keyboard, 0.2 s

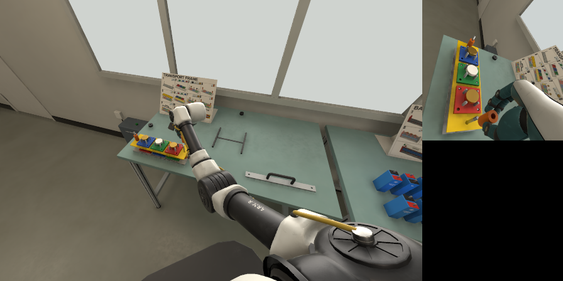R -141 558 580, 0 100 0, -67 1 74, 14, tips 15 32 124, 24 60 126, 6 60 125, -10 43 56, -22 42 51. Base. Head -22 45. Camera 1558, 0 71 70, 100 0 0

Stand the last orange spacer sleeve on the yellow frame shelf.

> a7 r2 w2 x14 thumb 0 -2 0 index 0 2 1 middle 1 1 0
